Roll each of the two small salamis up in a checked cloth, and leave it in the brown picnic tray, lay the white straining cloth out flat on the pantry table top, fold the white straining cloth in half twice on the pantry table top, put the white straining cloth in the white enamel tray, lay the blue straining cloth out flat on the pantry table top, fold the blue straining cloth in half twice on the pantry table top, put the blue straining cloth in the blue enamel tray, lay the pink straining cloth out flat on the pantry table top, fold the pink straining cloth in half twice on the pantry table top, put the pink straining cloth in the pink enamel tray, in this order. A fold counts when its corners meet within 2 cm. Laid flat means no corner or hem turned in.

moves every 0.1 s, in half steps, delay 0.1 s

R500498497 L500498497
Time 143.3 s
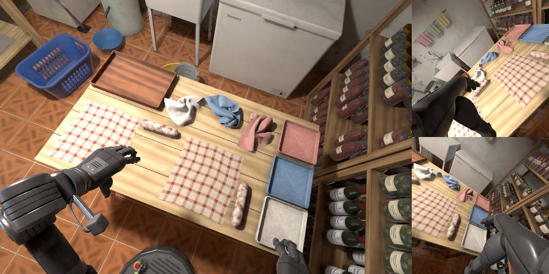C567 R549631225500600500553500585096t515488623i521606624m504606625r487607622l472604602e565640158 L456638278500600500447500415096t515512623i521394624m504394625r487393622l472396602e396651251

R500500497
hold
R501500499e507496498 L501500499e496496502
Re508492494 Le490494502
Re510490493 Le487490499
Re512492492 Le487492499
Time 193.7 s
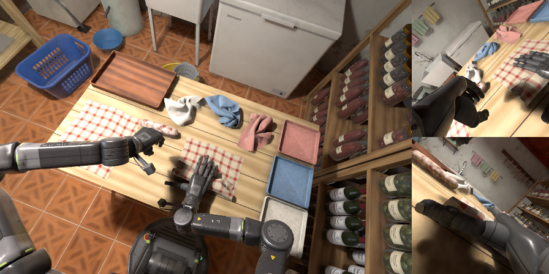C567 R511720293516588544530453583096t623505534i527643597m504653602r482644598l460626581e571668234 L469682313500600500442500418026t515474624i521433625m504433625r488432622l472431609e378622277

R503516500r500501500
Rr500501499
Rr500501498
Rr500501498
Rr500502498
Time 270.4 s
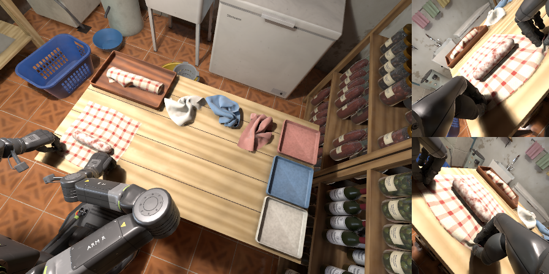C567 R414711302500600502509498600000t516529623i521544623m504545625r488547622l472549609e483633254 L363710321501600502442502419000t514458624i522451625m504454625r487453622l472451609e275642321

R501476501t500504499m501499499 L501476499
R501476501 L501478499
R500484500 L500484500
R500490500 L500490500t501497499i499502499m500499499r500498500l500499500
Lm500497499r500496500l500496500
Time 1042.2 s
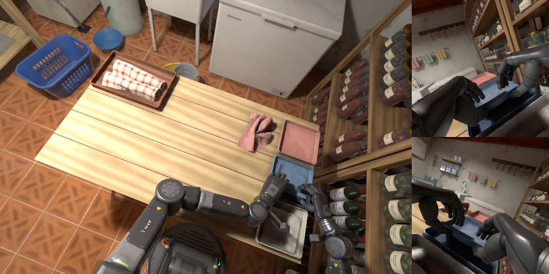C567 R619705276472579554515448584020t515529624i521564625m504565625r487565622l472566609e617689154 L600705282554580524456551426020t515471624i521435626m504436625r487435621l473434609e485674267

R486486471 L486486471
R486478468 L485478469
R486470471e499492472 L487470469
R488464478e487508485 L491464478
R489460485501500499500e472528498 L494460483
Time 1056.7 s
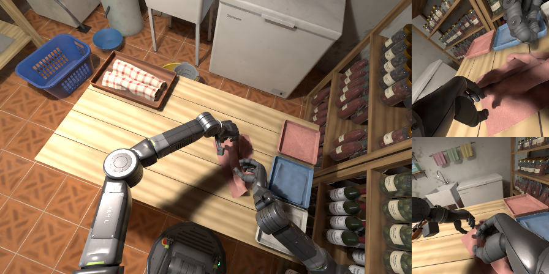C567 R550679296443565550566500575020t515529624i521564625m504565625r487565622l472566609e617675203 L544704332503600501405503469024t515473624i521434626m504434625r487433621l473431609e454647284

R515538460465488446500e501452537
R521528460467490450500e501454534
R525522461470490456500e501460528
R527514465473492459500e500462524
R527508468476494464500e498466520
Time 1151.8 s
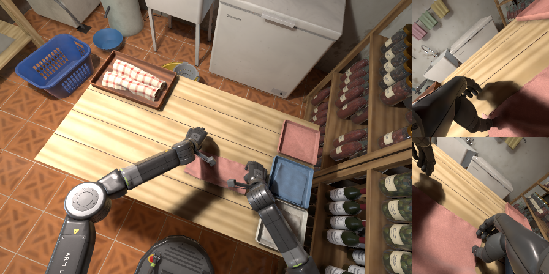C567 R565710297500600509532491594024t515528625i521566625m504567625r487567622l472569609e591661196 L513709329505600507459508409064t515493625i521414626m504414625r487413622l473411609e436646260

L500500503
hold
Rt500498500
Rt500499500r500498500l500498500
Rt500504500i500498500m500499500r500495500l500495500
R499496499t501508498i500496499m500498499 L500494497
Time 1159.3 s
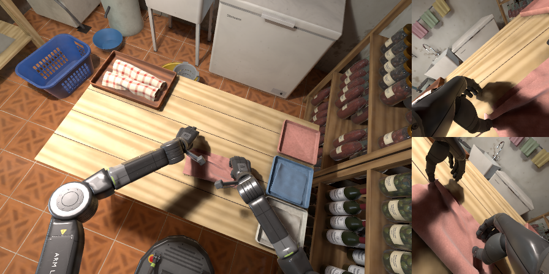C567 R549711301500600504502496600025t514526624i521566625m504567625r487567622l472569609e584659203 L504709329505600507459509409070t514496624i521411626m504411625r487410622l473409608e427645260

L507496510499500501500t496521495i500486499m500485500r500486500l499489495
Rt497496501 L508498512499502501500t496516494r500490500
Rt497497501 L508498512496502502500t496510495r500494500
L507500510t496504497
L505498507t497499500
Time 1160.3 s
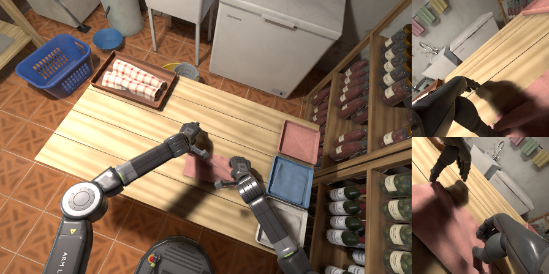C567 R549711300500600504502496600025t514527624i521566625m504567625r487567622l472569609e584659203 L506709333504600504459505409096t516511623i521396625m504394625r487393622l472396603e434645260

Rt498498500 Lt497495501
hold
Lt496499500
Lt496500499
Rt499498500 Lt496501499
Lt497502498
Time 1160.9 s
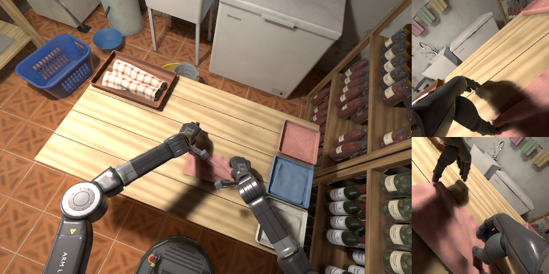C567 R549711300500600504502496600024t514527624i521566625m504567625r487567622l472569609e584659203 L506709333504600504459505409095t515506624i521396625m504394625r487393622l472396603e434645260

hold
Lt497501499
hold
hold
Rt498499501
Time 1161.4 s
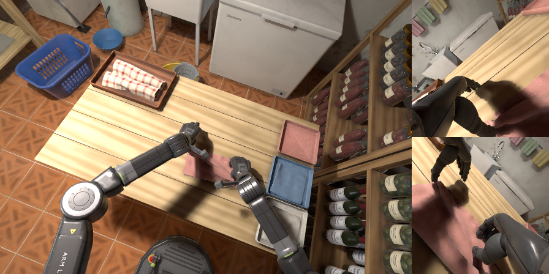C567 R549711300500600504502496600024t515527624i521566625m504567625r487567622l472569609e584659203 L506709333504600504459505409096t516508623i521396625m504394625r487393622l472396603e434645260

hold
hold
hold
hold
hold
Rt499498500
hold
hold
Lt496499500
hold
hold
hold
hold
Lt497500500
Rt498499501
hold
hold
Rt498499500
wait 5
Rt498498499
hold
hold
hold
hold
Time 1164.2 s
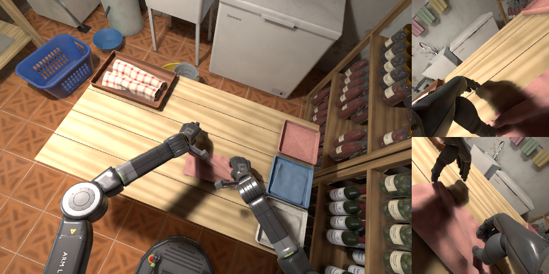C567 R549711300500600504502496600024t515527624i521566625m504567625r487567622l472569609e584659203 L506709333504600504459505409096t515508623i521396625m504394625r487393622l472396603e434645260

Rt498499501
Lt498500500
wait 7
Lt497499500
hold
hold
hold
Lt496500499
hold
hold
Lt497500500
hold
hold
hold
hold
hold
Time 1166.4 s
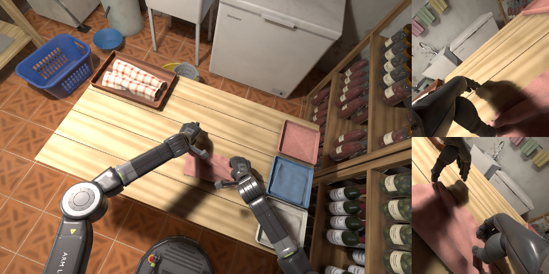C567 R549711300500600504502496600024t515527624i521566625m504567625r487567622l472569609e584659203 L506709333504600504459505409096t516508623i521396625m504394625r487393622l472396603e434645260

hold
R503496497t499500500i500499500m500499500r500497500l500497500 L501496490499502501500t498490503i500503501m500504500r500504500l500503502
R503488497t500505499i500497499m500498499r500494500l500494500 L502494480499506501500t499485502i500509501m500509500r500510500l501507504
R504476498t501510498i500495499m500497499r500494500 L505492472500508500500t500485501i500511500m500512500r500512500l501509504
R504470501501502501500t501500500i500501500m500499500r500501500l500501500 L507490466500510500500t501493499i500510499m500512500r500511500l500509504
R514474505500504500500i500502501m500501501r500504500 L506488467500510500500t500495499i500509499m500512500r500512500l500507503
R526484507497506500500 L503488470500508500500t500491499i500511500m500512500r500512500l500509502
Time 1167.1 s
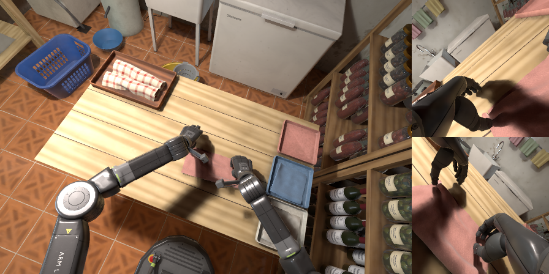C567 R550708301500600504503496600015t515534623i521563625m504564625r487562622l472564609e585658203 L507708329504600503455505411070t515492625i521408625m504406625r487406622l473405607e430645260

R533490511494506500500 L503488476500508500500t500489500i500513500m500512500r500512500l500513501e489490500
R533494511494506500500 L503490479500508500500t500496500i500512500m500512500r500512500l500513500e493488502
R524494509497506500500 L504492481500506500500t500498500i500505500m500505500r500505500l500504500
R516494504 L501496484500504500500t500498500i500503500m500505500r500505500l500503500
R508494500500502500500 L500494492r500502500
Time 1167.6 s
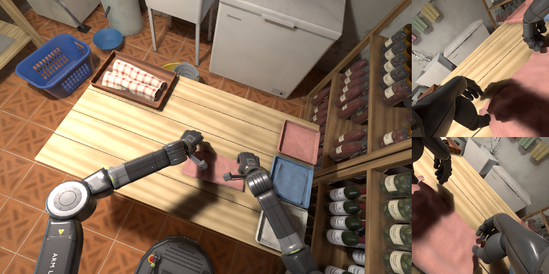C567 R557705303500600501508499600022t515528624i521565626m504566626r487566622l472567609e584655205 L508706323504600503449505414045t515484625i521424625m504423625r487423622l473421609e427642260

Lt500500499m500501500r500504500l500505500
Lt500495499i500504499m500502499r500507500l500507500
Lt500498500i500501500m500501500r500502500l500502500
Lt500494500i500502500m500502500r500503500l500503500
Lt500501501i500498501m500499501r500496500l500496500
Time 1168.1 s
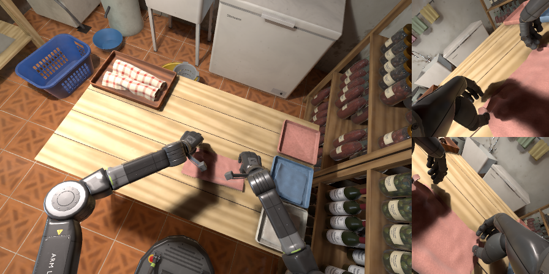C567 R558705304500600500509500600022t515528624i521565626m504566626r487566622l472567609e584655205 L508705322504600503448505415038t515480624i521427625m504426625r487429622l473427609e426642260

Rt500497501i500502500m500502500r500502500l500503500 Lm500499500
R500502503i500503500m500503500r500503500
R500508508t500497500l500503500 Lt500501500
R499512516
R499514518
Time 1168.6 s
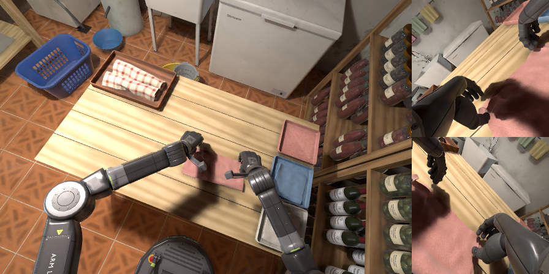C567 R558706305500600500509500600027t515526625i521568626m504568626r487569622l472570609e583655205 L508705322504600503448505415040t515481625i521426626m504426625r487425622l473423609e426642260

R501516517
R500518511
R502514504
R500510500
hold
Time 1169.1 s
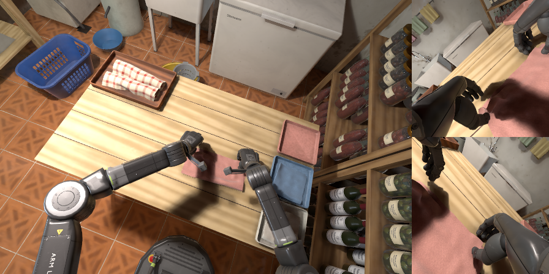C567 R558711309500600500509500600028t515525624i521568626m504569626r487569622l472571609e578656208 L508705322504600503448505415040t515481625i521426626m504426625r487425622l473423609e426642260

hold
Rt500501500
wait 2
L502488491
L504476487501498499500
L505464483503496497500
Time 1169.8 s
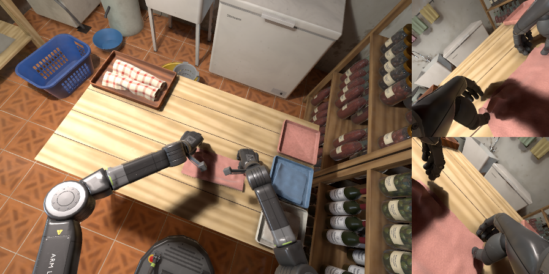C567 R558711309500600500509500600029t515525624i521568626m504569626r487569622l472571609e578656208 L508705322504600503448505415040t515481625i521426626m504426625r487425622l473423609e426642260

Rt500501500 L506458481504496496500
L506456479504498496500
L505458477504496496500
L503458476504496496500
Rt500501500 L505460472505496494500
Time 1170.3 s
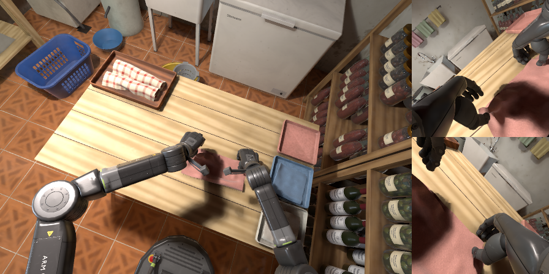C567 R558711309500600500509500600028t515525624i521568626m504569626r487569622l472571609e578656208 L509695318507600507451509413040t515481625i521426626m504426625r487425622l473423609e422639260

L502462469507498495500
Rt500502500 L501464466507498495500
L500464467507496495500e481484496
L502466469505496494500
Rt501501500 L502472474505498494500
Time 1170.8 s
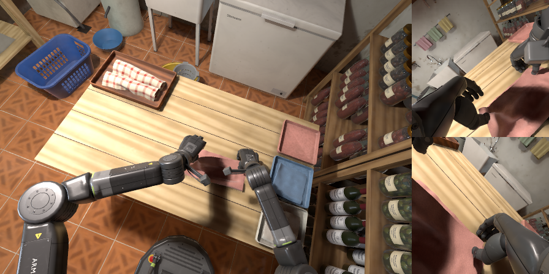C567 R558711309500600500509500600028t515525624i521568626m504569626r487569622l472571609e578656208 L510686310512598513454517413040t515481625i521426626m504426625r487425622l473423609e417636259

L501482482
L500490489
hold
hold
hold
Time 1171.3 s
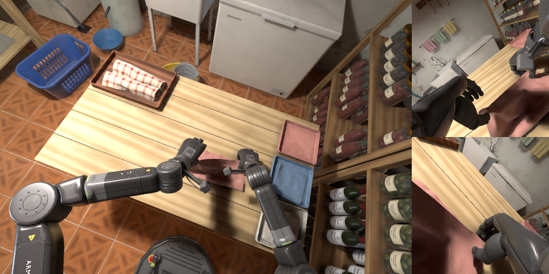C567 R558711309500600500509500600028t515526624i521568626m504569626r487569622l472571609e578656208 L510682307514598515455520413040t515481625i521426626m504426625r487425622l473423609e415634259

hold
hold
hold
L500498489503498500500
L499500480504498498500
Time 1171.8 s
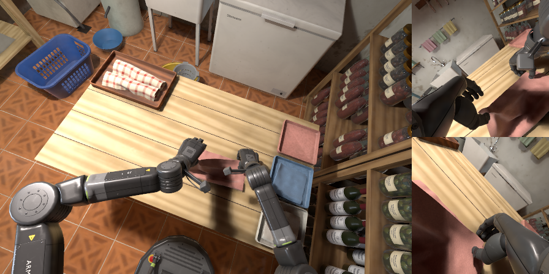C567 R558711309500600500509500600028t515526624i521568626m504569626r487569622l472571609e578656208 L510682307514598515455520413040t515481625i521426626m504426625r487425622l473423609e415634259

L497502470506500497500
Rt500500499 L494504465506500497500
Rt500500499 L493506461506500497500
Rt500499500 L496504463506500497500
Rt500500501 L496502472
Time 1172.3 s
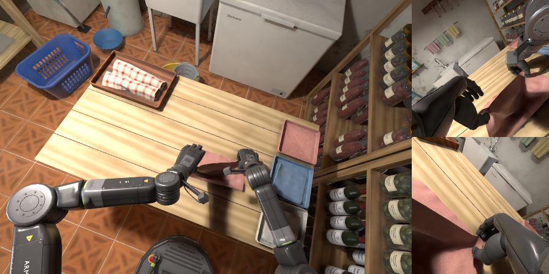C567 R558711309500600500509500600028t515525624i521568626m504569626r487569622l472571609e578656208 L509683300516597520457525413040t515481625i521426626m504426625r487425622l473423609e412637258

L498500479503500500500
L500500489
hold
hold
hold
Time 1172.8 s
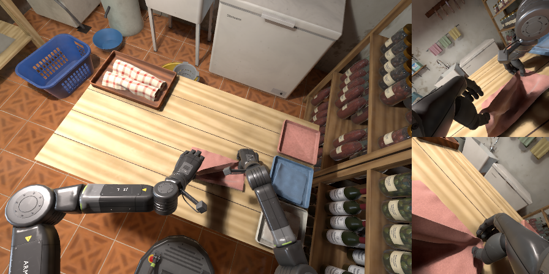C567 R558711309500600500509500600028t515525625i521568626m504569626r487569622l472571609e577656208 L509684296517596522457527414040t515481625i521426626m504426625r487425622l473423609e410638257

hold
Lt500500499
R501498499
R501496499
R501494499
hold
R501496496t500500499
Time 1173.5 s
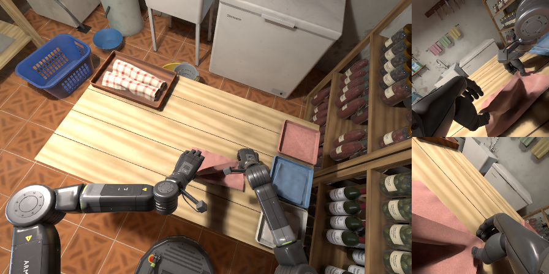C567 R558711309500600500509500600028t515525625i521568626m504569626r487569622l472571609e577656208 L509684296517596522457527414040t515481624i521426626m504426625r487425622l473423609e411638257

Lt500500501
hold
hold
Rt500501501i500497500m500497500r500497500l500498500
R500496494t500503501i500494500m500494500r500494500l500495500
R500496492t500504501i500494500
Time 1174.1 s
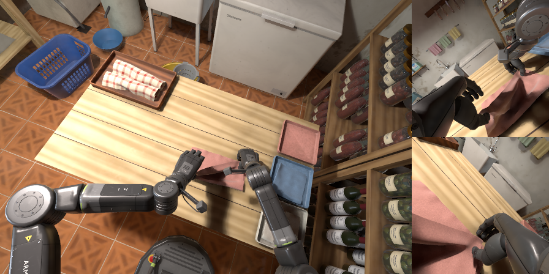C567 R558711309500600500509500600028t515525624i521568626m504568626r487569622l472570609e578656208 L509684296517596522457527414040t515481625i521426626m504426625r487425622l473423609e410638257

R500498492t500506500i500494500m500494500r500494500l500495500
R498498493t500506500i500494500m500494500r500494500l500495500
R500498494t500506500i500494500m500494500r500494500l500495500
R501496493t500506500i500493500m500494500r500494500l500495500
R500496492t499506500i500493500m500494500r500494500l500495500
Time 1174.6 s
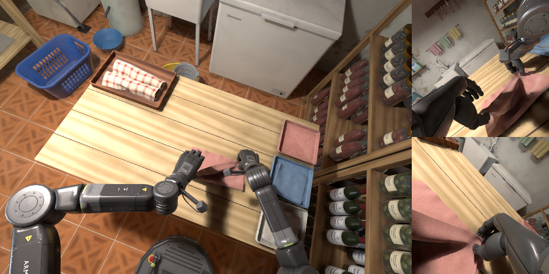C567 R558711308500600500509500600010t516533625i521558626m504558626r487559622l472562609e579657207 L509684296517596522457527414040t515481625i521426626m504426625r487425622l473423609e410638257

R500498492t499506499i500493499m500494499r500494500l500495500
R500498492t500506499i500492498m500494499r500494500l500495500
Rt500506500m500494500r500494499l500495500
Rt500506500l500495500
Ri499497499m500499499l500494500
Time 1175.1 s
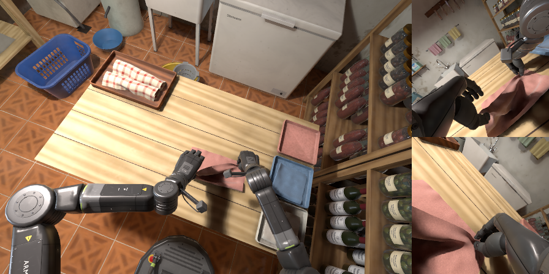C567 R558710306500600500509499600000t515538625i522551626m503550626r487550622l472555609e581657206 L509684296517596522457527414040t515481625i521426626m504426625r487425622l473423609e410638257

Rt502513496i499492497m501496498
Rt503521492i498487495m501494497
Rt504527488i498484493m501492496
Ri498484493
hold
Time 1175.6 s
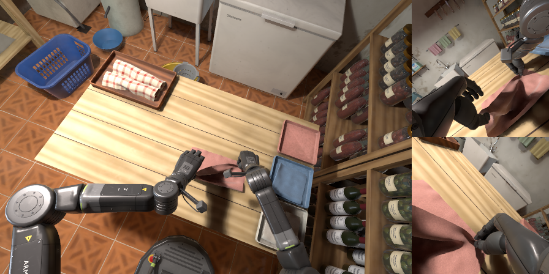C567 R558710306500600500509500600000t514541625i521551626m504548626r487548621l472549609e581657206 L509684296517596522457527414040t515481625i521426626m504426625r487425622l473423609e410638257

hold
Rt504524489
hold
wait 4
R501490493501502501500 L497496500
R502480486503504503500 L496496502
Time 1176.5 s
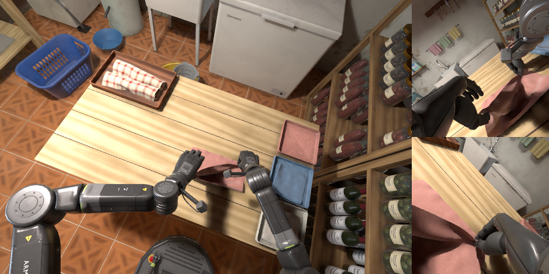C567 R558710306500600500509500600000t513542624i519551626m503548625r487548621l472549609e580657206 L509684296517596522457527414040t515481625i521426626m504426625r487425622l473423609e410638257

R505470477503504503500 L494494503e497490500
R505464472504506504500e535490480 L494494503497500500500
R505462472504506504500e534488477 L495494506
R505462472506506503500e532488478 L493494507
R503464470507506504500 L493494507
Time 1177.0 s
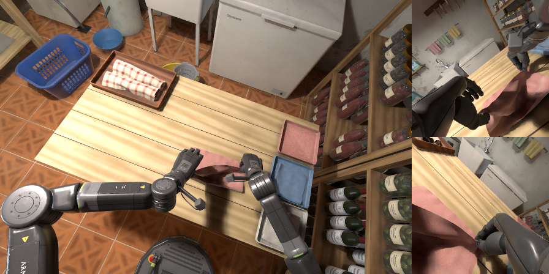C567 R559703301498600504513497599000t513542624i519551626m503548625r487548621l472549609e588655202 L507683297517596521457526414040t515481625i521426626m504426625r487425622l473423609e409636257

R500464467509506505500 L492494506499500501500
R500468465510506504500 L493494505
R499468463511506502500 L494494503499498501500
R500470462511506502500 L494494503
R499472463513506504500 L493496505
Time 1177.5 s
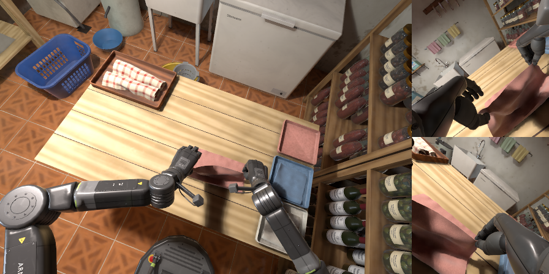C567 R559695294495599512519489598000t513542624i519551626m503547625r487548621l472549609e596655194 L506682299516597520457525413040t515481625i521426626m504426625r487425622l473423609e408635257

R497472462513506504500 L493496505500498500500
R497472462511506502500 L493496502
R496478461510504501500 L494500497
R493484461507502501500 L494504492501500499500
R493488461506502500500 L494508486504500498500
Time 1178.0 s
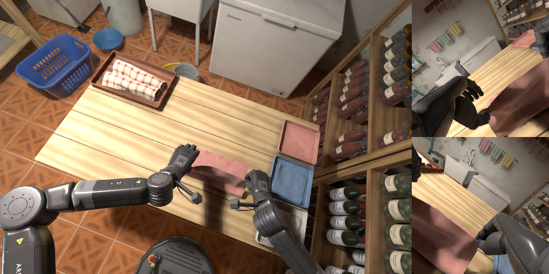C567 R558689285494597523524479595000t513542624i519551626m503547625r487548621l472549609e602656186 L504682300515597520458524413040t515481625i521426626m504426625r487425622l473423609e407635257

R494490465e515496481 L494510489
R498500482496500502500 L499514499499502501500
R501508501489498503500 L503518511494504503500
R506516520482500505500 L508522524490506505500
R510520531478500507500 L511526532489506506500
